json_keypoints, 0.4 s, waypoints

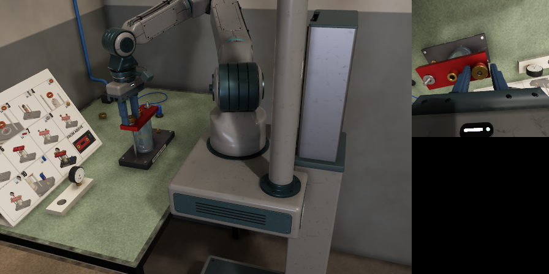R 392 -29 163, 0 1 -100, 14 99 1, 37. Base. Camera -162 836 671, 30 -81 -50, -95 -32 -5
{"arm": {"points": [391.8, -30.4, 283.2, 388.1, -57.3, 162.9, 396.4, -0.7, 163.6]}, "base": [0.0, 0.0, 0.000]}

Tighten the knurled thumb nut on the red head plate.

{"arm": {"points": [392.2, -30.4, 283.3, 389.8, -49.5, 163.0, 395.3, -8.7, 163.5]}, "base": [0.0, -0.1, 0.000]}
